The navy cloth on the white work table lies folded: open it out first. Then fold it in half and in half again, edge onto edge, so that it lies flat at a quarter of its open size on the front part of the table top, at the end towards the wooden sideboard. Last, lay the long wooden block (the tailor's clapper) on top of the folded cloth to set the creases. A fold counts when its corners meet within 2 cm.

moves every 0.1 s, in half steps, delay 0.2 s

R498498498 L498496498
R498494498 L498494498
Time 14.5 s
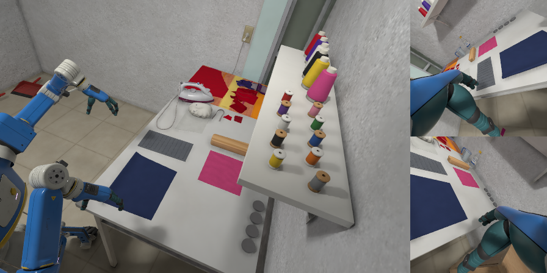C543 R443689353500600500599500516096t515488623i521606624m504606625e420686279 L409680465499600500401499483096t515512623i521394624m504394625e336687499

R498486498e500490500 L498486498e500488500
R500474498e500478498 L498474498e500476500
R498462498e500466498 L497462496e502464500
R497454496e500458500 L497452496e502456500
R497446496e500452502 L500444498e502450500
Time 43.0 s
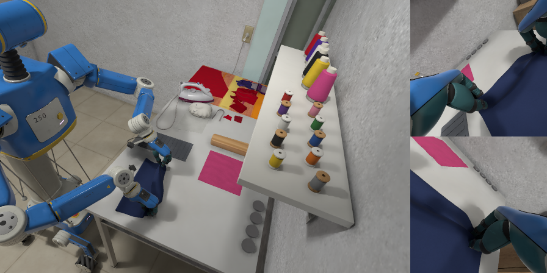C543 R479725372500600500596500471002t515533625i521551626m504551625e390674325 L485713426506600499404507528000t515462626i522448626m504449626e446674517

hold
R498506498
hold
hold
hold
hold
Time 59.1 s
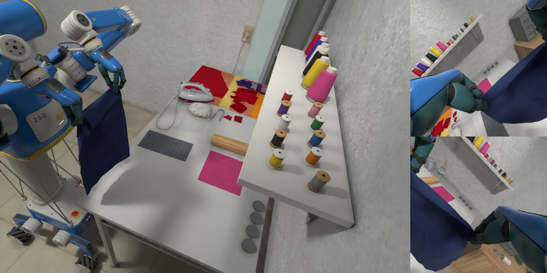C543 R422625387510599497595489472000t514542626i521554627m505545625e371606319 L437624436510599497405510528000t515462626i522448626m504449626e429595524

hold
hold
hold
hold
hold
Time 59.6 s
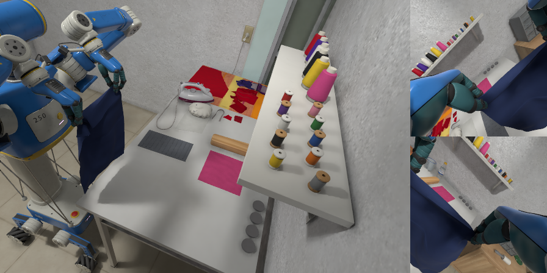C543 R422625387510599497595489472000t514542626i521554627m505545625e371606319 L437624436510599497405510528000t515462626i522448626m504449626e429595524

hold
hold
hold
hold
hold
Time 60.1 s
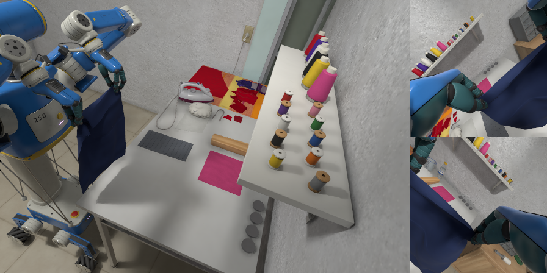C543 R422625387510599497595489472000t514542626i521554627m505545625e371606319 L437624436510599497405510528000t515462626i522448626m504449626e429595524

hold
hold
hold
hold
hold
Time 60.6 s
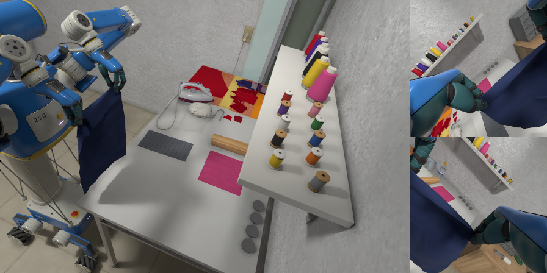C543 R422625387510599497595489472000t514542626i521554627m505545625e371606319 L437624436510599497405510528000t515462626i522448626m504449626e429595524

hold
hold
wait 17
R491522496499502496500 L490526500500500498500
R490546488499502494500 L485554497499500494500
R503554483501502494500 L500564492499500494500
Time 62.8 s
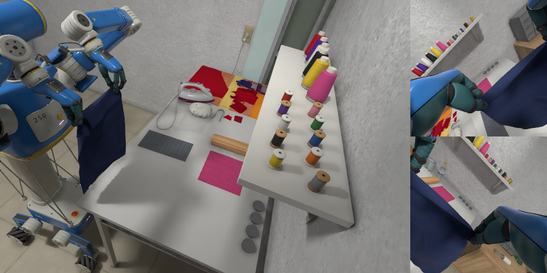C543 R422626387511599497595489472000t514542626i521554627m505545625e371606319 L437625436510599497405510528000t515462626i522448626m504449626e429595524

R523556481501500494500 L522564488497500494500
R547560481499500494500 L546568487
R566562484497500494500 L563568486499500496500
R573566486499500494500 L570568485499500494500e527534493
R570568485499500494500 L570568483499500492500
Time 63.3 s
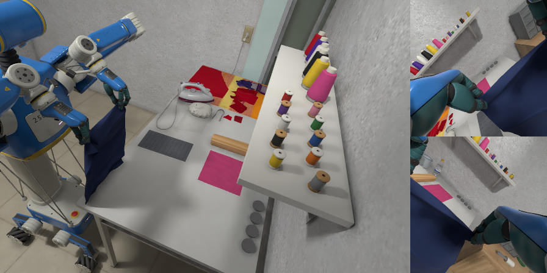C543 R428642382516599496594483471000t514542626i521554627m505545625e368614314 L443643433514599496405515528000t515462626i522448626m504449626e434600523

R565566480499500494500 L567566479
R564566474499500494500 L567568477497500494500
R564566474499500494500 L569568475497500493500
R565564476499500494500 L571568475
R565568478497500493500e518540501 L571568477499500494500
